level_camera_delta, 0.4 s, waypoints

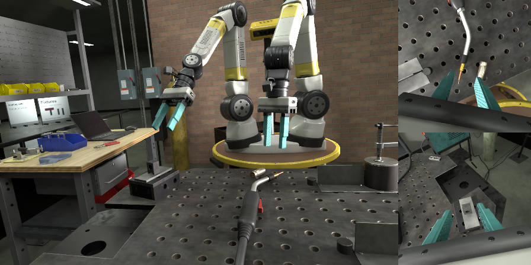R -126 126 815, -41 71 -57, -81 0 58, 55. L 221 206 785, -10 99 -8, -63 0 78, 44. Camera 321, -2 19 98, 100 8 0

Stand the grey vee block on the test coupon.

R505490507500500500500 L500500500
